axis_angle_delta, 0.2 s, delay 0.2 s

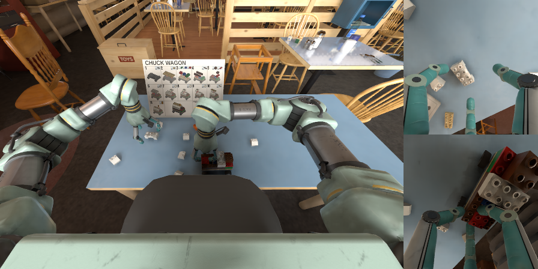R 380 -12 780, -6 1 -100, -100 -1 6, 29, tips 0 -21 145, 21 10 146, -21 11 146. L 509 266 784, 0 0 -100, -99 16 0, 92, tips 0 54 146, 46 -27 147, -47 -27 147. Base. Head 0 52. Camera 101 1 1286, 62 0 -79, 0 -100 0

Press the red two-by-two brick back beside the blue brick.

right position: 0.0 0.0 0.0; rotation: 1.00 0.07 0.01 1.0; gripper: 1.4; thumb: 0.0 0.0 0.0; index: -0.4 -0.1 -0.1; middle: 0.4 0.0 -0.1
left position: 0.0 0.0 0.0; rotation: 1.00 0.05 -0.04 0.1; gripper: 9.2; thumb: 0.0 0.0 0.0; index: 0.0 0.0 0.0; middle: 0.0 0.0 0.0
base: 0.0 0.0 0.0
head: 0.1 0.0
